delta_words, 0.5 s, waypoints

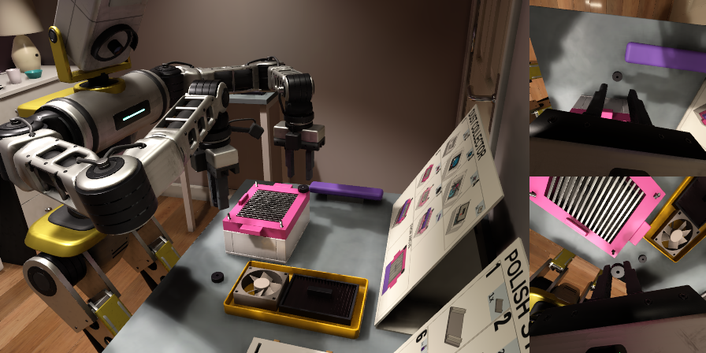R -112 416 787, 0 100 0, 49 0 -87, 22. L 60 459 986, 0 100 0, 89 0 -45, 37. Base. Camera 1351, -2 43 90, 100 6 0

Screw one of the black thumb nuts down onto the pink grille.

R right 13 down 10 away 13 ccw 4 close 4 L left 2 down 57 away 3 ccw 4 B500500500
